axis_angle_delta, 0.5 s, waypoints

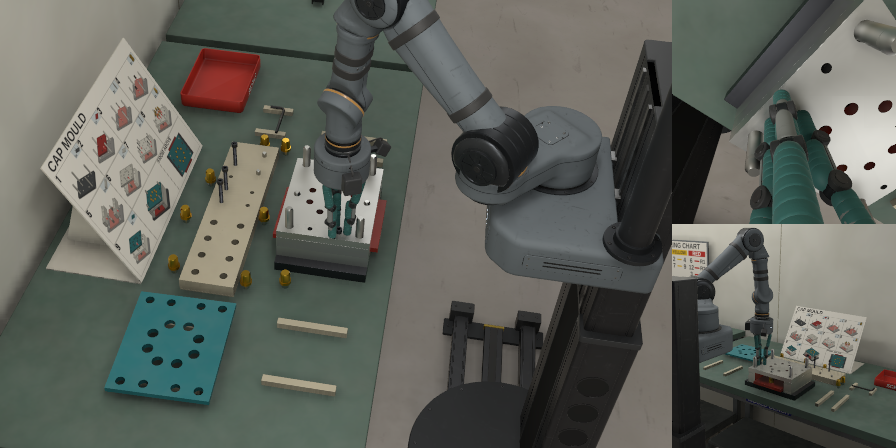R 416 -10 101, 0 0 -100, 100 -9 0, 19. Base. Camera 275 1214 1304, 9 -71 -70, -99 -16 4

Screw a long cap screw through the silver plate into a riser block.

position: -0.1 0.1 -0.1; rotation: 0.00 -0.01 1.00 19.4
base: 0.0 0.1 0.0
